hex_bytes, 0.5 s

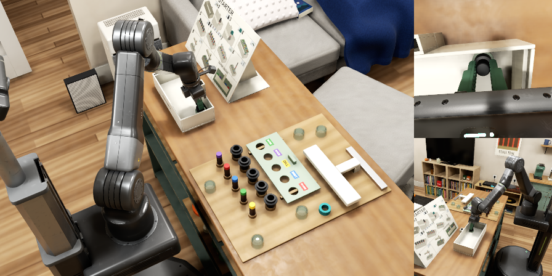R -145 1380 1390, 13 99 6, 42 0 -91, 20. Base. Camera 1432, -6 75 66, 100 8 0

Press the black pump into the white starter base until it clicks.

800800800800800800B23800800800
